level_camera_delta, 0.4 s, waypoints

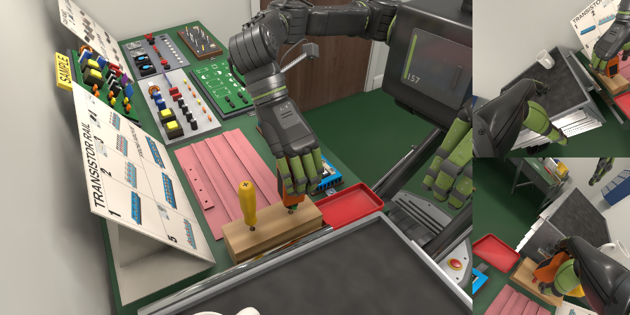R 63 448 441, -1 100 1, 48 1 -88, 67, tips 15 6 124, 21 87 125, 4 88 125, -13 88 121, -28 89 109. L 244 307 293, 0 100 0, 87 0 49, 96, tips 15 12 123, 21 -106 124, 4 -106 125, -13 -107 122, -28 -104 102. Base. Camera 1431, -7 68 73, 100 10 0

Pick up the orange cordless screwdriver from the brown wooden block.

R496498495499518499501t501499500i501500500m500500500r500500500l499500500 L500500500500500500500 B500500500
